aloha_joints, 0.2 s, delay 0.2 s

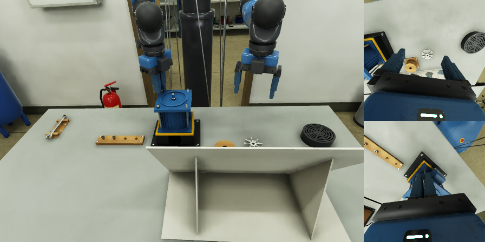R joints -14 -1 105 0 -105 -36, 418 -129 163, 0 1 -100, -77 64 1, 9. L joints -7 5 101 0 -105 -13, 459 171 169, 0 0 -100, 34 94 0, 94. Torso joints 840. Camera 1042 -4 525, -78 -7 -63, -5 100 -6
[-0.117, 0.080, 1.754, 0.001, -1.834, -0.228, 1.00, -0.245, -0.010, 1.839, 0.007, -1.832, -0.624, 0.10, 0.840]

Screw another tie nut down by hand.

[-0.118, 0.080, 1.755, 0.000, -1.835, -0.226, 1.00, -0.255, -0.020, 1.853, 0.002, -1.829, -0.222, 0.08, 0.840]
